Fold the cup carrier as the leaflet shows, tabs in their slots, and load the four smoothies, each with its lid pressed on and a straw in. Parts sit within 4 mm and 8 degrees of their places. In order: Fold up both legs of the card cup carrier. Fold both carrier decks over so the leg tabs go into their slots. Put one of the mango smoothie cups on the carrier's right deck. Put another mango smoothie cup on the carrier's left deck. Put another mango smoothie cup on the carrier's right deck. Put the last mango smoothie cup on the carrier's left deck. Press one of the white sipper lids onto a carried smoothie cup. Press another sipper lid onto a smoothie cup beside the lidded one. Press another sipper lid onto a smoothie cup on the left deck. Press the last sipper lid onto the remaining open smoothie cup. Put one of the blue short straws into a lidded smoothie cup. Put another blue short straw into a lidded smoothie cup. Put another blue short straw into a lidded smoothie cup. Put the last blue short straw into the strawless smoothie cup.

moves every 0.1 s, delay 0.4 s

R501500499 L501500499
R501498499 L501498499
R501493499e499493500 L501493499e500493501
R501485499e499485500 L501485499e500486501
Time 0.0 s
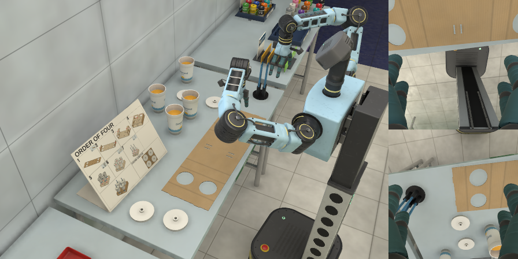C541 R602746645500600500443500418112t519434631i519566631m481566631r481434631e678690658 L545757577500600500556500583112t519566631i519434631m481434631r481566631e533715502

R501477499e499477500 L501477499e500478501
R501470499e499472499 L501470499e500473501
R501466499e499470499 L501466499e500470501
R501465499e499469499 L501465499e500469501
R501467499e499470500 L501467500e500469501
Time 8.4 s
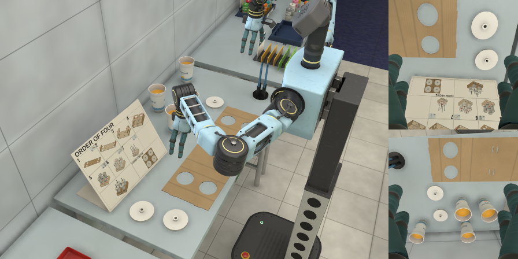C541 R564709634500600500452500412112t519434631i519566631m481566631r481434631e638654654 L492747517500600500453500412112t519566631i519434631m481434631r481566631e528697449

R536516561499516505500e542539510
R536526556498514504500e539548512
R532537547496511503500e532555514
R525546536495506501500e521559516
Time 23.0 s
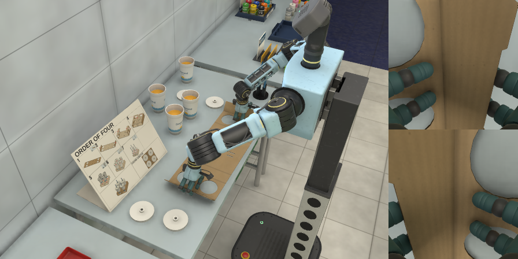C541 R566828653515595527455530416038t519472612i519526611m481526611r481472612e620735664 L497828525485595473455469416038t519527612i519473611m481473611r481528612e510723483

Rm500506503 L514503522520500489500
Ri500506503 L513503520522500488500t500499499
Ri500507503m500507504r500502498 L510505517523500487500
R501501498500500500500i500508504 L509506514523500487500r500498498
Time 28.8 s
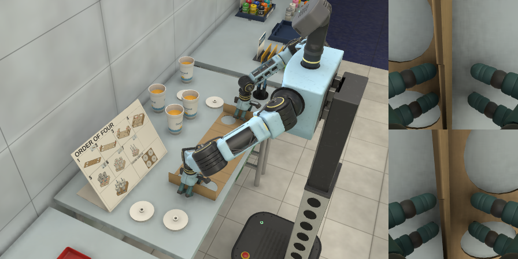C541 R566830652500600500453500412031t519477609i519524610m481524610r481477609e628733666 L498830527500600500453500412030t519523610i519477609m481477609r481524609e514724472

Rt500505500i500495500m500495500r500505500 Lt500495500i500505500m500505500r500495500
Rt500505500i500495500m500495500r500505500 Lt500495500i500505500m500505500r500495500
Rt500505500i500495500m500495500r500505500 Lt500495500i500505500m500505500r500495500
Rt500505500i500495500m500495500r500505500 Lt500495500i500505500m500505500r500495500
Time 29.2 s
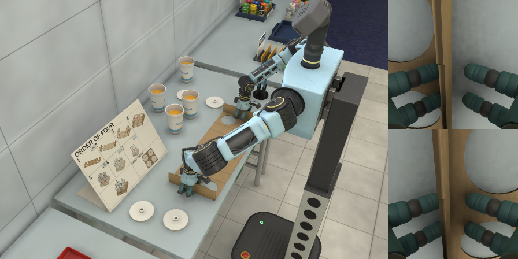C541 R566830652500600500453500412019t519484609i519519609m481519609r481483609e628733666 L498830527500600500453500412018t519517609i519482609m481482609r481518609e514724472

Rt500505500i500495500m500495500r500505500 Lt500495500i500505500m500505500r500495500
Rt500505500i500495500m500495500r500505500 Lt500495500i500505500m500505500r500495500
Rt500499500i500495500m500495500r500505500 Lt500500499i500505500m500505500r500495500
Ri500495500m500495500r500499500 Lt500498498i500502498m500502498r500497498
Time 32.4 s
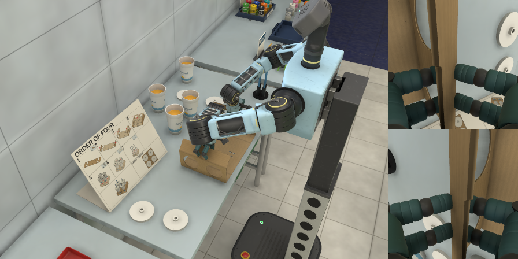C541 R555803632525585547460553425000t519494608i519507608m481507608r481494607e597737655 L510803549475585453460447425000t519506608i519493608m481493608r481506607e508724507

R518525531507500496500 L484524468
R514524524507500496500 L487523474499500501500
R510519516 L491519482
R506513509 L495513489
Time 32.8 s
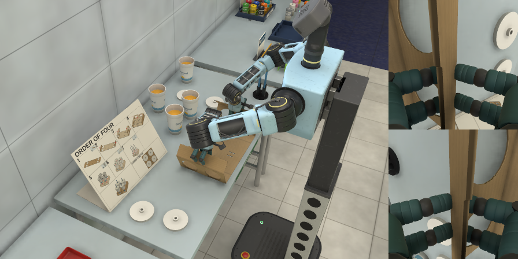C541 R559806640526583548461555426000t519494608i519507608m481507608r481494607e601736657 L506806541475585453460447425000t519506608i519494608m481494608r481507607e508723502

R504507504
hold
hold
hold
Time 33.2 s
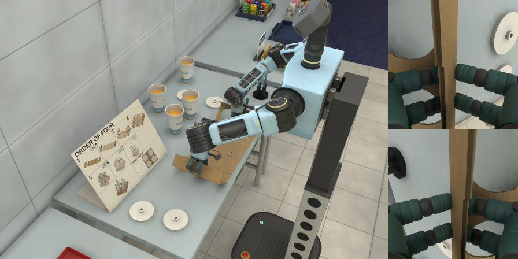C541 R563813648529579554463561430000t519494608i519507608m481507608r481494607e604737658 L502813533475584452461446426000t519506608i519494608m481494608r481506608e508724497

R501501499
hold
Rt500505497i500492494m500493494r500507495 Lt500496497i500508493m500507494r500493495
Rt500501500i500501500m500500499r500501500 Lt500500499i500500499m500500499r500500499
Rt500498500i500502500m500502500r500498500 Lt500502500i500498500m500498500r500502500
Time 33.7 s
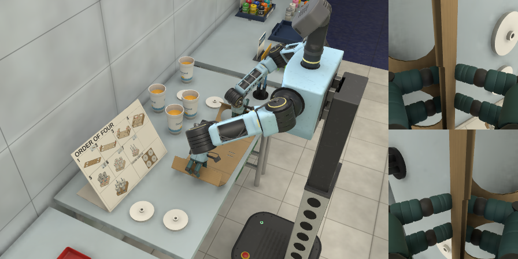C541 R563814649529579554463562431000t519494608i519507608m481507608r481494607e604738658 L501814532474584452461446426000t519506608i519494608m481494608r481506608e508724496

Rt500496500i500504500m500504500r500496500 Lt500504500i500496500m500496500r500504500
Rt500489500i500510500m500510500r500489500 Lt500510500i500490500m500490500r500510500
Rt500486500i500512500m500512500r500486500 Lt500513500i500487500m500487500r500513500
Rt500489500i500509500m500509500r500488500 Lt500510501i500491501m500491501
Rt500496501i500504500r500495501 Lt500504501r500505501
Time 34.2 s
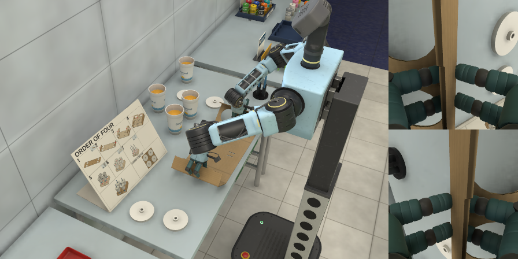C541 R564814649529579554463562431000t519493608i519509609m481509609r481493608e604738658 L501814532474584452461446426000t519508608i519492608m481492608r481508608e508724496

Lr500501501
Rr500501501
Rt500501500
hold
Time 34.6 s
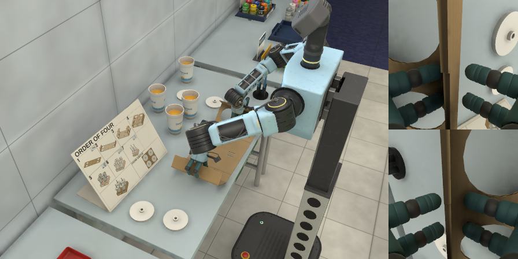C541 R563814648529579554463562430023t519480608i519519609m481519609r481480608e604738658 L501814532474584452461446426023t519520608i519481608m481481608r481519608e508724496

hold
hold
hold
L500500499
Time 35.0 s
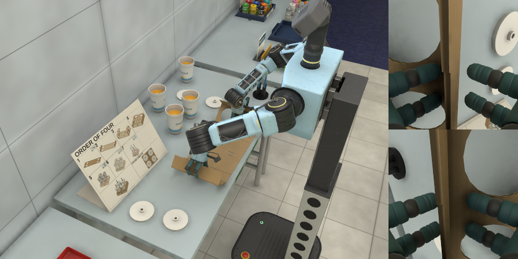C541 R563814648529579554463562430024t519480609i519520609m481520609r481480609e604738658 L501814532474584452461446426024t519521609i519480609m481480609r481520609e508724496

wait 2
R499495497t500491504i500509504m500508505r500492504 L502495502t500508504i500491504m500491504r500508504
R497489493499500501500t500480515i500522518m500522519r500478518 L504489506t500520516i500477519m500478519r500522519
R495480488495500503500t500470521i500528521m500527521r500472521 L507479511503500498500t500530521i500470521m500470521r500530521
R493471485490500506500m500522516r500478516 L509472515506500497500
R493465485485500508500i500514507m500514507r500486507 L510466516510500495500i500486507m500485507r500514507
R494462486481500510500t500496502i500507503m500507503r500493503 L509462513513500493500i500494502
R501459496478500511500i500504501m500504501r500496501 L504459502516500491500r500502501
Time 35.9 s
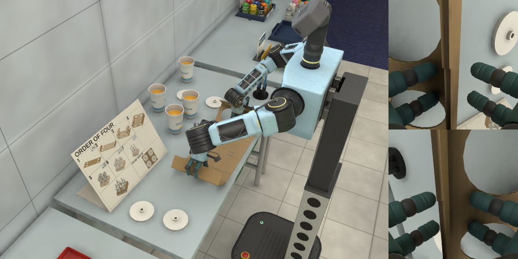C541 R563813648529579554463561430039t519472615i519527615m481527615r481473615e604738658 L501813533474584452461446426039t519528615i519473615m481473615r481527615e508724496

R508458507477500512500 L498458489519500489500
R518465523477500512500 L491466472521500488500
R526477534477500512500 L486477459523500488500
R531495543477500512500 L481496449523500488500
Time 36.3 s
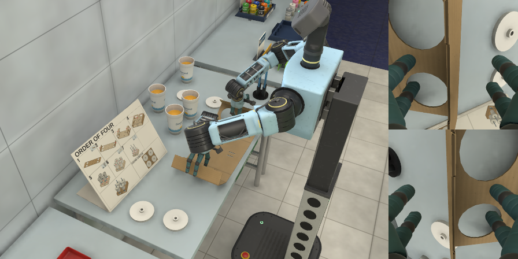C541 R561804643523587543459549423086t519448631i519550631m481550631r481450631e608734662 L504804538478589460458454421087t519552631i519449631m481448631r481551631e507720493

R532512547477500512500 L479513446523500488500
R528532544479500512500 L480533452522500489500
R523547538480501512500 L482547461521500490500
R515554526481501511500 L488555474519500491500
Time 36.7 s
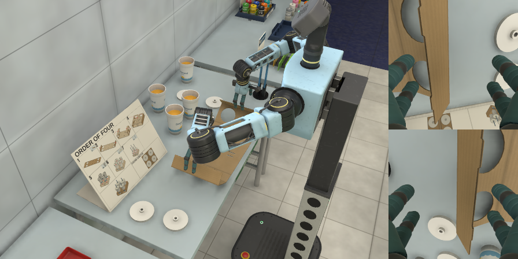C541 R564793647511597520454523414088t519448631i519552631m481552631r481448631e625724670 L502793533490597480454477414088t519552631i519448631m481448631r481552631e511712472

R508554515483501510500 L493554486518499491500e500510502
R503544504486500509500 L498544496515499493500
R499532496489500507500 L502531503512499495500
R497518490492500506500 L506518507509499497500
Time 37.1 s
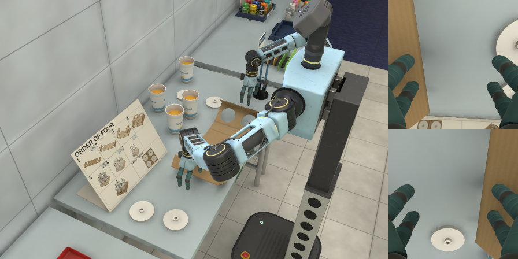C541 R573800659499600496453496412088t519448631i519552631m481552631r481448631e643716671 L497800518503600504452505412088t519552631i519448631m481448631r481552631e523710454

R495507488493500505500 L508506511508500497500
R493494484491500505500 L510494515509500496500
R491485480489500506500 L511485519511500494500
R488478474487500507500 L514478525513500493500
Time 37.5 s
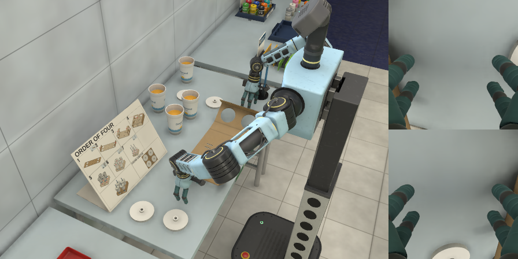C541 R574815662489597479454476414088t519448631i519552631m481552631r481448631e644719670 L495815516512597521454524414088t519552631i519448631m481448631r481552631e522713455

R485475468486500507500 L517475531514500493500
R481476463485500508500e498497501 L521476537515500492500
R479478458484500509500 L523478541516500491500
R476484454483500509500 L525484546517500491500
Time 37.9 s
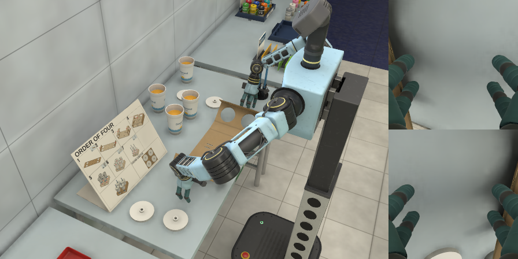C541 R572815658484594470456466417088t519448631i519552631m481552631r481448631e643720669 L498815520516594530456534417088t519552631i519448631m481448631r481552631e522714456

R474490451482500509500 L527490549518500491500
R474498449482500509500 L528498549518500491500
R475505450483500509500 L527505548518500491500
R477511452484500509500 L526511546516500492500
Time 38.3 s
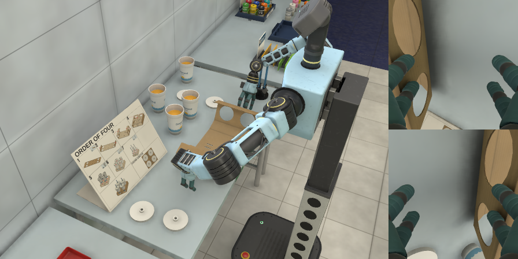C541 R566808647476587456459450423088t519448631i519552631m481552631r481448631e644719670 L504808531524587544459550423088t519552631i519448631m481448631r481552631e523714455

R478515456487500507500m500502500 L524515543513500493500
R480516460494500504500 L522517539507500497500m500498499
R482515464501501500500 L520516535499500500500m500497499
R485513468510500495500 L519513531491500505500
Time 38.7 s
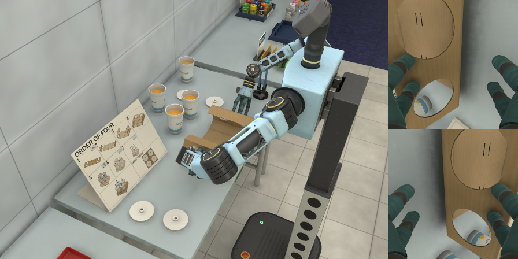C541 R557806631469574441465433434088t519448631i519551631m481551631r481448631e639725669 L512806547532574559465567434088t519552631i519448631m481449631r481552631e521718459

R487510471516500492500 L517511527484500509500e472483542
R489508475520500490500 L514508523480500511500
R490506480522500489500m500501499 L510505519479500512500e469467555
R492503486520500490500 L506502513481500511500e478474546
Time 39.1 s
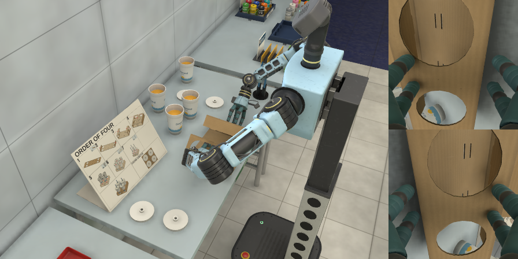C541 R550811618465567434469425441088t519448631i519552631m481552631r481448631e633733666 L519811560536566566469575441088t519552631i519448631m481448631r481552631e518726467

R495500491517500492500r500501500 L503500508484500510500m500501501
R497499496511501495500t500501500 Li500501501
Rm500499501r500502500 L501499501494500504500r500498500
R500499499 Lm500502501
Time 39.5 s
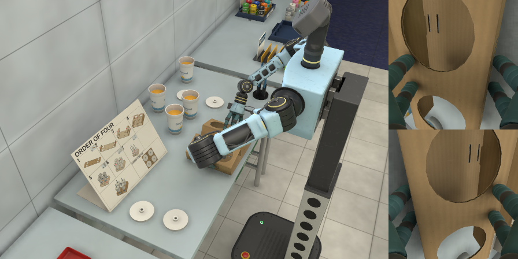C541 R547814611473580447462440429089t519447631i519552631m481553631r481447631e624733666 L524814567529580552463560429089t519552631i519448631m481446630r481553631e510720480

Rt500501500 Lr500499500
R501500499501500500500m500499500
Rt500502500 Lm500502500
Rm500498500r500502500
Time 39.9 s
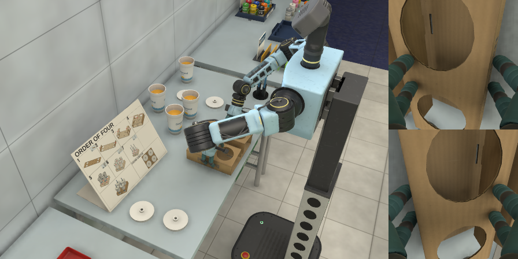C541 R545815609478589459458453422089t519447631i519552631m481553630r481447631e618733665 L524815569522588541458547422089t519552631i519447631m481447631r481553631e506716489

hold
Li500502500m500502500
R499499497504500498500i500499501e490498499 L501501500
R498499496507500496500 L501503500m500502500e502507499
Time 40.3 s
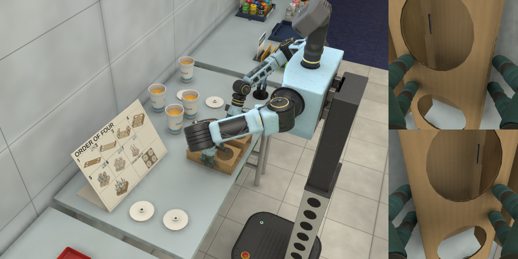C541 R545814609478589460458454422089t519448631i519553631m481553631r481448631e618733665 L524815569522589540458546422089t519552631i519447631m481447631r481552631e506716489

R498500495508500496500m500498501 L501504500e503510497
R498502495507500496500 L501504500e503510497
Ri500499500m500499500 L501503500499500501500e502507499
Rt500500499 L501502500
Rr500501501
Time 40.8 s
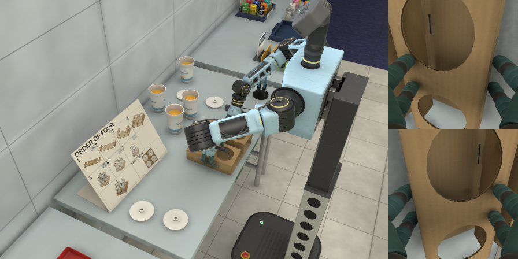C541 R545815608480590462457457420088t519448631i519553631m481553631r481448631e616733665 L524815569522589540458546422088t519552631i519448631m481448631r481552631e506716489

Ri500499500
Rt500500501 Li500501499
hold
R500500499501500500500r500501500
